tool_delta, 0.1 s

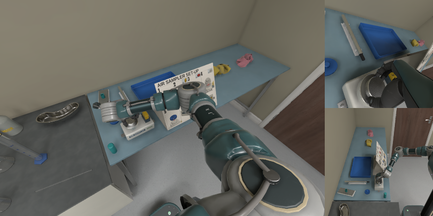R -177 602 425, -2 100 0, 41 1 91, 46, tips 18 13 124, 25 73 126, 6 74 125, -11 43 56, -22 41 51. Base. Camera 1533, 0 76 65, 100 0 0

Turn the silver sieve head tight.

R496498501499498544485t497532492i497482495m499483495r500500500l500500500 B500500500
